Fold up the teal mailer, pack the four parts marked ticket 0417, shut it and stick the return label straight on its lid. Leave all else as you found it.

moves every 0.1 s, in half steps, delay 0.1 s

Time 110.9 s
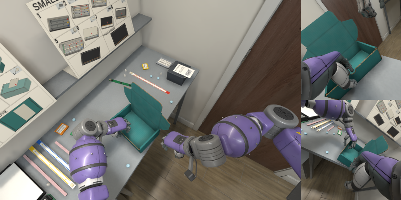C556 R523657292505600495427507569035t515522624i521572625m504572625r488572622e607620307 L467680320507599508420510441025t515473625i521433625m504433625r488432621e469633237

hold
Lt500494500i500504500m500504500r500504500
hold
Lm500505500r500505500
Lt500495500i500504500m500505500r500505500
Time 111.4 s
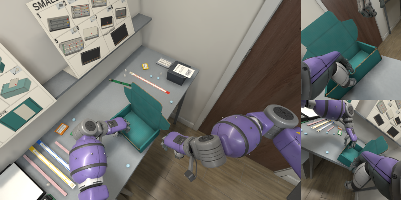C556 R523657292505600495427507569035t515522624i521572625m504572625r488572622e607620307 L467680320507599508420510441016t515468625i521436625m504437625r488436621e469633237

Lt500495500i500504500m500505500
Lt500495500i500504500m500505500r500505500
Lt500495499i500504500m500505500r500505500
Lt500495499i500504500m500505500r500505500
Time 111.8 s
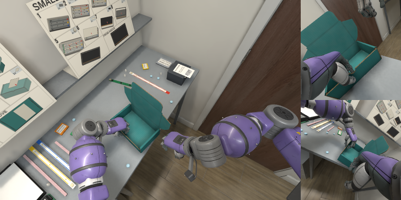C556 R523657292505600495427507569035t515522624i521572625m504572625r488572622e607620307 L467681320507599508420510441006t515463625i521441625m504443625r488442622e469633237

Lt500495500i500504500m500505500r500505500
Li500504500m500505500r500505500
Lt500501500i500502500m500502500r500505500
Lt501490495i500506497m500502498
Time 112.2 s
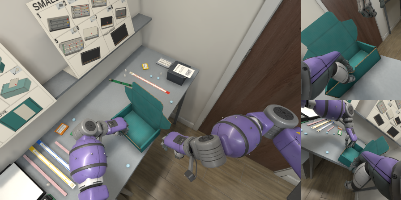C556 R523657292505600495427507569035t515522624i521572625m504572625r488572622e607620307 L467680320507599508420510441000t515461625i521444626m504447626r488448622e469633237

Lt502478490i499511495m501505497
Lt504470485i499515493m501507496
L499500502500492500500t503472486m501508496e491500490
Re501492502 L497500505500478500500i499516493r501505498
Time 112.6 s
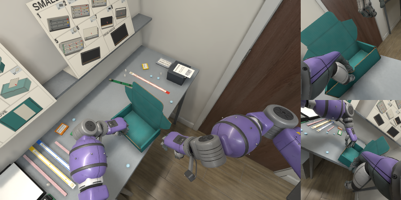C556 R523657292505600495427507569035t515522624i521572625m504572625r488572622e607620307 L467681320507599508421510440000t516458623i521445625m504447625r488449622e468633237

L498500507500466500500t503474487
R500500500 L500500508500462500500
L502502508500462500500
L503500510500464500500
